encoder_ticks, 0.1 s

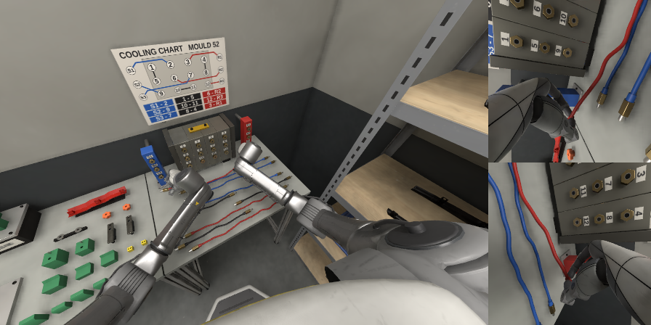R joints 27 19 -29 86 -9 -67 -5, 729 -273 80, 25 -60 -76, 88 46 -7, 0, tips 18 40 122, 19 62 124, 7 49 68, -11 46 61. L joints 27 7 -40 84 -31 -91 27, 649 162 76, 4 65 -76, -100 3 -2, 0, tips 18 -40 123, 19 -61 124, 7 -48 68, -12 -47 60. Torso joints 872. Base. Camera 131 -27 711, 65 -22 -73, -32 -95 0
2356,2267,1722,3026,1948,1280,1997,0,18,40,122,19,62,124,7,49,68,-11,46,61,2357,2124,1596,3001,1701,1010,2353,0,18,-40,123,19,-61,124,7,-48,68,-12,-47,60,872,0,0,2048

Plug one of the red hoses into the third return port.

2364,2305,1706,3069,2028,1250,1903,0,20,60,113,23,42,113,7,49,68,-11,47,60,2362,2151,1567,3074,1750,1001,2296,0,20,-58,115,23,-43,114,7,-48,68,-11,-47,61,872,0,0,2048
